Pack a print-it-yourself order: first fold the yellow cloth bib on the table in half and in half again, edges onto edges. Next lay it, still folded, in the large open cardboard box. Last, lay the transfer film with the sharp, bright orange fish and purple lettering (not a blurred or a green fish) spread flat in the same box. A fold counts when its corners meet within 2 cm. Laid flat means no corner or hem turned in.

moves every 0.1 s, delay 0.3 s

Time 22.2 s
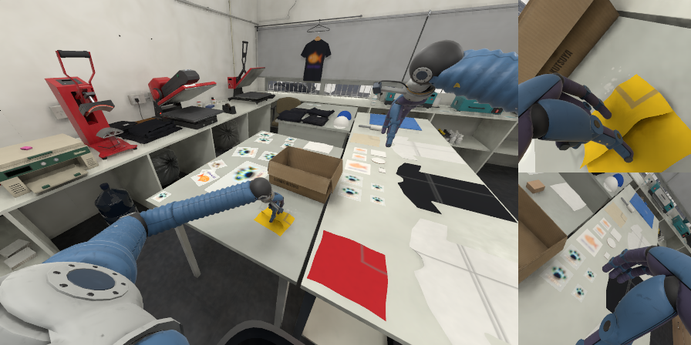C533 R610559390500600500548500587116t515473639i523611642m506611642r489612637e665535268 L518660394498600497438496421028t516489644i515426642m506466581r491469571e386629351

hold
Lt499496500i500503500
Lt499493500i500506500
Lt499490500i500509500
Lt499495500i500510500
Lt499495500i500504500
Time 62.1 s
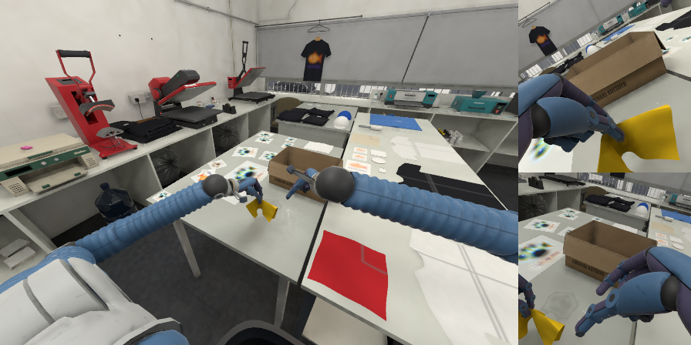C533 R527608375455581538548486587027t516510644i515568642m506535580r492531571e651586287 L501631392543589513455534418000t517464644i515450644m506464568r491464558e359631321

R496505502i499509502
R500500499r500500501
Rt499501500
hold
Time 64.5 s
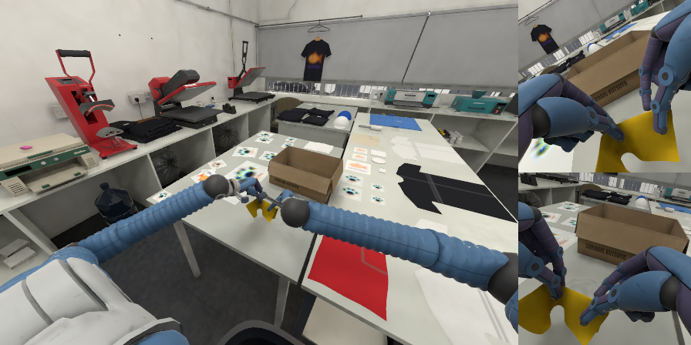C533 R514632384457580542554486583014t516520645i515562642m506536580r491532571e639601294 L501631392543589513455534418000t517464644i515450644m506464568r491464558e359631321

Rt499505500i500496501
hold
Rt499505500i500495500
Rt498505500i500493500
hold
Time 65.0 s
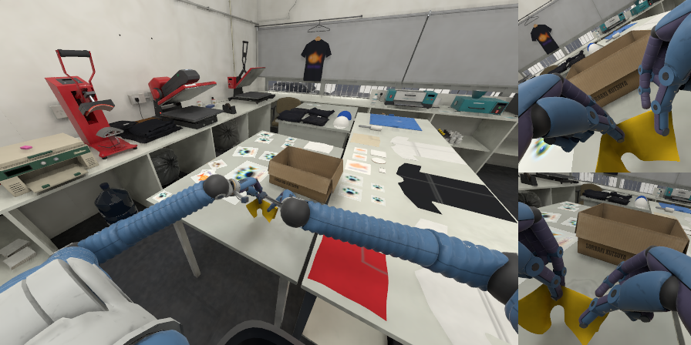C533 R514632384457580542554486583012t516521645i515562643m506536580r491532571e639601294 L501631392543589513455534418000t517464644i515450644m506464568r491464558e359631321

Rt499504500i500494500
Rt499504499i500493499m500498501
Ri500493499
Rt499504499i500494499
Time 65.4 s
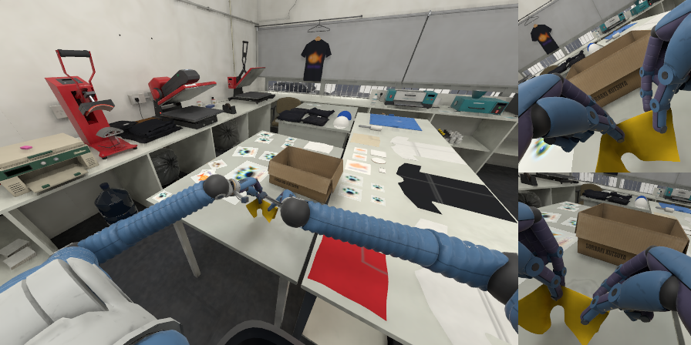C533 R514632384457580542554486583006t516524645i515555643m506536580r491532571e639601294 L501631392543589513455534418000t517464644i515450644m506464568r491464558e359631321

Rt499505500i500495500
Rt499505499i500495500
Ri500495500
Rt498505499
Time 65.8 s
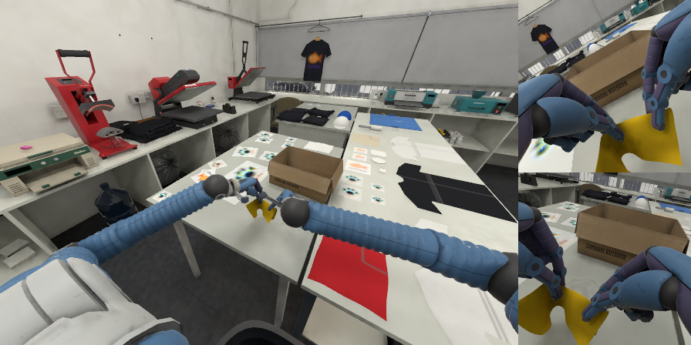C533 R514632384457580542554486583000t516529644i515547642m506535580r491532571e639601294 L501631392543589513455534418000t517464644i515450644m506464568r491464558e359631321

Rt499504500i501494497
Rt500517499i504482491m500499497r500500497
Rt501529496i506472484m500500496r500500496
Rt500535494i503468480m501500496r500500496
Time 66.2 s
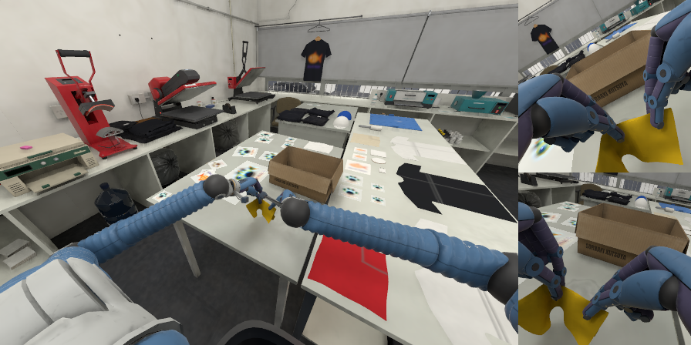C533 R514632384457580542554486583000t516530644i515546644m506535580r491532571e639601294 L501631392543589513455534418000t517464644i515450644m506464568r491464558e359631321

Ri499470481m501500496r500500496
Ri505468480m501500496r500501496
Rr500501496
Rr500501497
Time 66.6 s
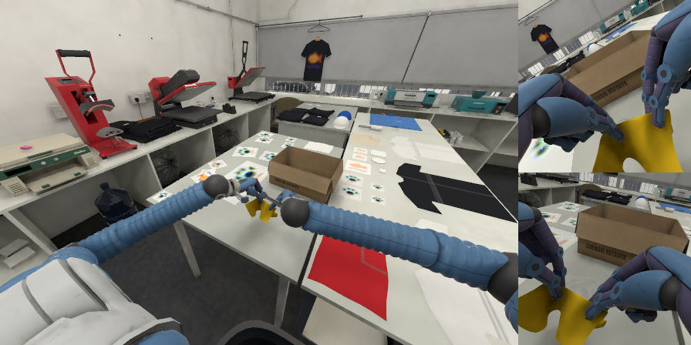C533 R514632384457580542554486583000t513531644i516545643m506535578r492532566e639601294 L501631392543589513455534418000t517464644i515450644m506464568r491464558e359631321

Rr500501497
Rr500501497
R501498498
Rr499502498
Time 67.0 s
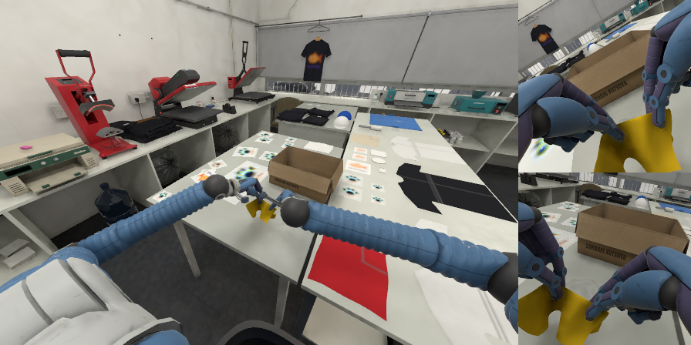C533 R514632384457580542554486583000t512531644i515545643m506536578r491533561e639601294 L501631392543589513454534418000t517464644i515450644m506464568r491464558e359631321

hold
R501499498
hold
hold
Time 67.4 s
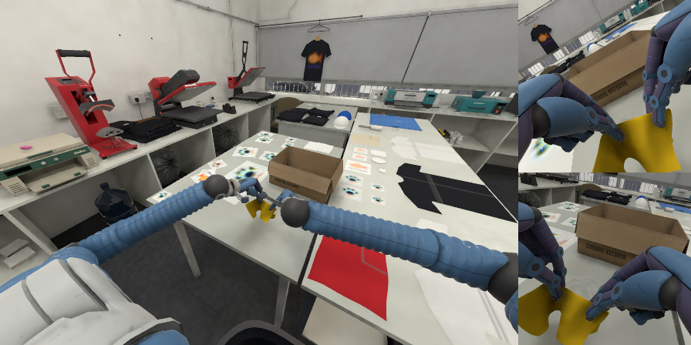C533 R514632384457580542554486583000t512531644i515545643m506536578r491535558e639601294 L501631392543589513454534418000t517464644i515450644m506464568r491464558e359631321

hold
hold
hold
Lt501470494i506530483
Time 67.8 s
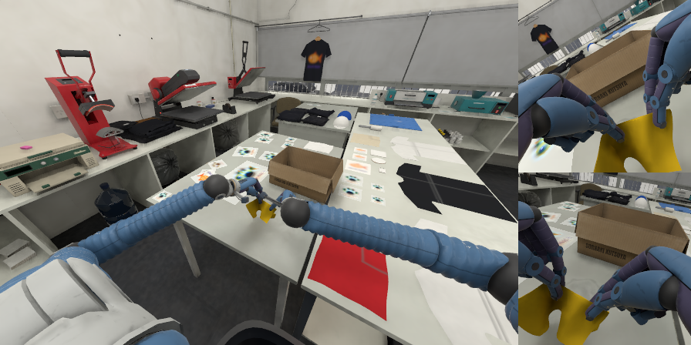C533 R515633384457580542554486583000t512531644i515545643m506536578r490535558e639601294 L501631392543589513454534418000t517464644i515450644m506464568r491464558e359631321

Lt500479496i504523488m500499498
Lt499484498i503518492
L500498499t498488499i502514494
L499498500t498491499i501512495
L497498501t498493499i502510495m500500499
L496497502t499494499i502509496m500500501r500501502
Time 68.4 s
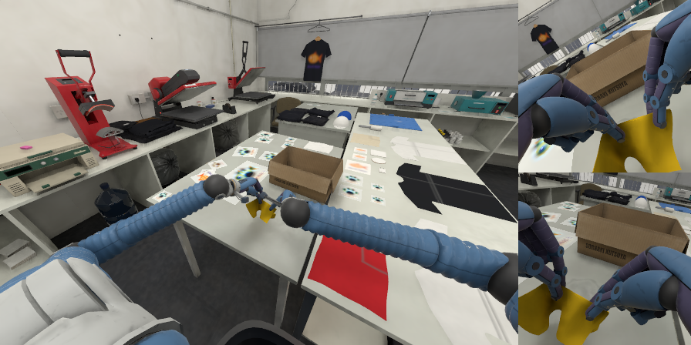C533 R515633384457580542554486583000t512531644i515545643m506536578r490535558e639601294 L501631392543589513454534418000t517464644i515450644m506464567r491464558e359631321

L495497503t498495500i501507497m500501503r500502503
L495497503m500501504r500502504
L495498502t497496500i500506498m500501504r500501504
L497498501m500500505r500501504
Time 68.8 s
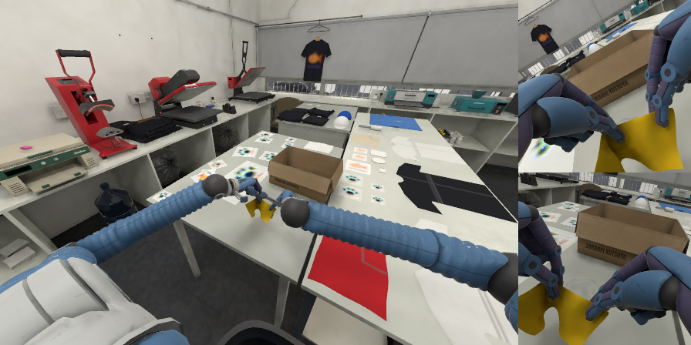C533 R514633384457580542554486583000t512531644i515545643m506536578r490535558e638601294 L500631393543589513454534418000t518465644i515451643m506464568r491465559e358630321

Lr500501503
Lt498496499i501505498m500500505r500501503
hold
Lm500500504
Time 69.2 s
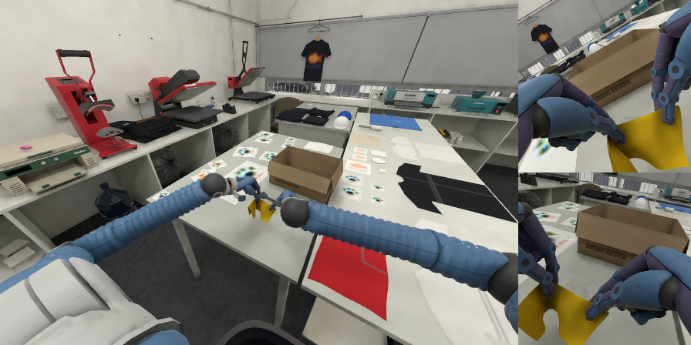C533 R514633384457580542554486583000t512531644i515545643m506536578r490535558e639601294 L498631394543589513454534418000t517466644i514451644m506466571r491467564e357629321

Lr500500501
Lm500500503
Lm500500503
Lr500500501
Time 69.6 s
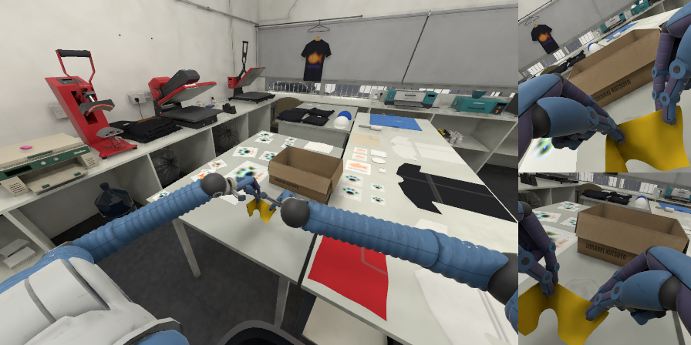C533 R514633384457580542554486583000t512531644i515545643m506536578r490535558e639601294 L498631394543589513454534418000t517466644i515450644m506466574r491468566e357629321

hold
hold
hold
hold
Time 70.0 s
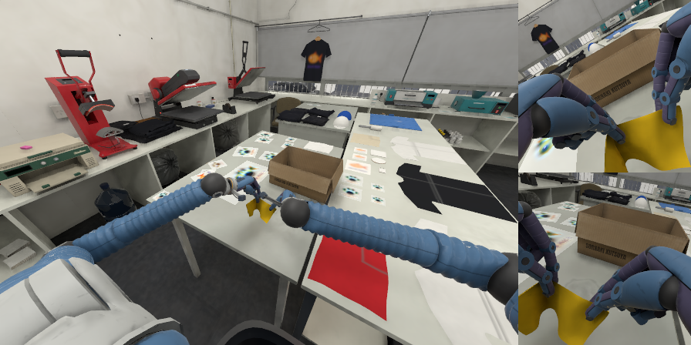C533 R514633384457580542554486583000t512531644i515545643m506536578r490535558e639601294 L498631394543589513454534418000t517466644i515450644m506466575r491468568e357629321

Lt498497500
Lm500500503
hold
hold
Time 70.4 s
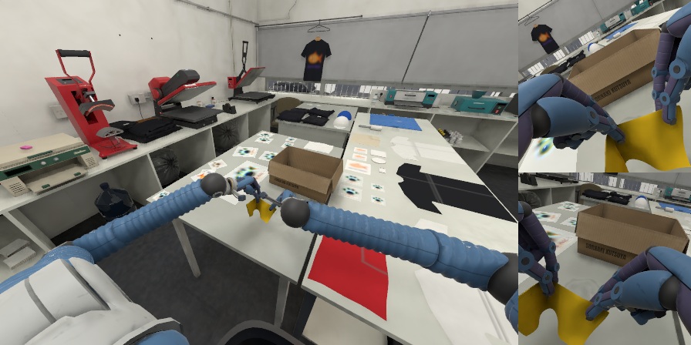C533 R514633384457580542554486583000t512531644i515545643m506536578r490535558e639601294 L498631394543589513454534418000t517466644i515450644m506466575r491468568e357629321

hold
hold
hold
hold
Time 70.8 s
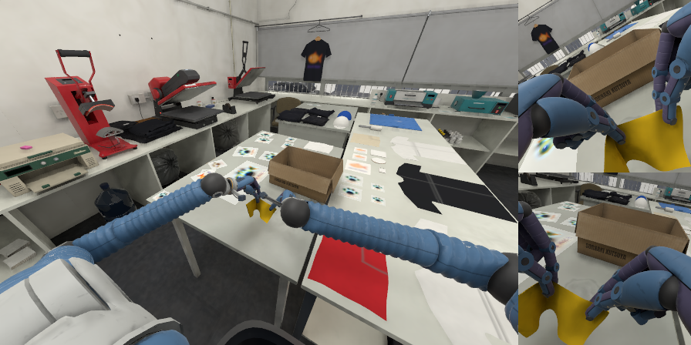C533 R515633384457580542554486583000t512531644i515545643m506536578r490535558e639601294 L498631394543589513454534418000t517466644i515451643m506467576r491468568e357629321

L498498501
L496497502
L494497503
L494498504
L493498504
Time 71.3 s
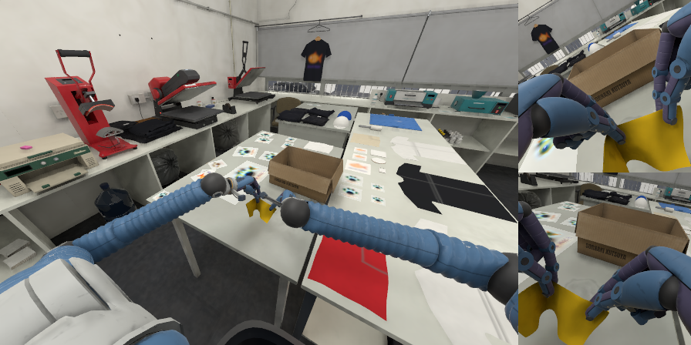C533 R515633384457580542554486583000t512531644i515545643m506536578r490535558e639601294 L498631394543589513454534418000t517467644i515451643m506467576r491468568e356628320

L493497504
L494497504
L495498503
L497498501
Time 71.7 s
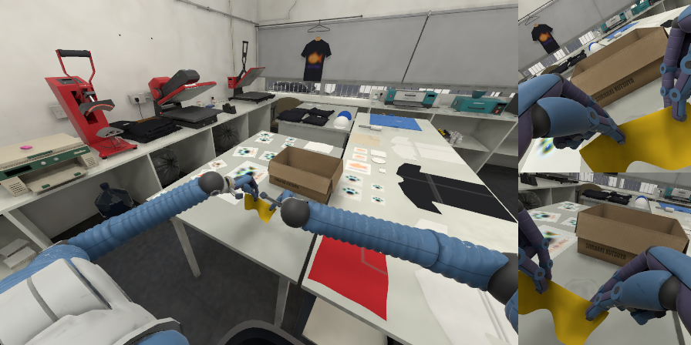C533 R515633384457580542554486583000t512531644i515545643m506536578r490535558e639601294 L495631396543589513454534418000t517467644i515451643m506467576r491468568e354626320

hold
hold
hold
hold
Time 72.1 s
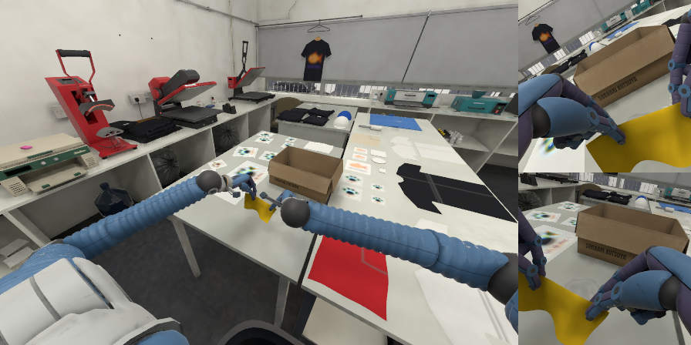C533 R515633384457580542554486583000t512531644i515545643m506536578r490535558e639601294 L493631397543589513454534418000t517467644i515451643m506467576r491468568e353624319

hold
hold
hold
hold
